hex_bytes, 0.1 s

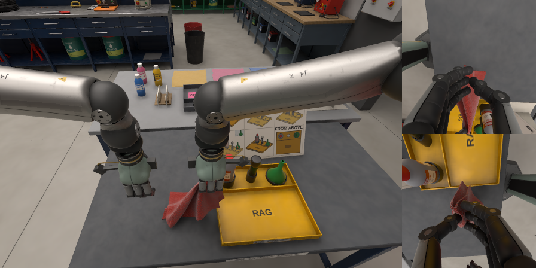R 25 505 311, 0 100 -1, 8 -1 -100, 2, tips 0 -21 144, 23 -6 144, 0 -1 146, -23 -6 144. L -165 506 302, 1 100 1, -8 -1 100, 0, tips 0 9 145, 23 -2 146, 0 -6 147, -23 -2 146. Base. Camera 678, 0 69 73, 100 0 0

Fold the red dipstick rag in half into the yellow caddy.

800800800800800800FFF8008008008008008008008008008008008007FD7E98197F97B77E3FFF8008448108007BA80D8007B28038007B5807800800800
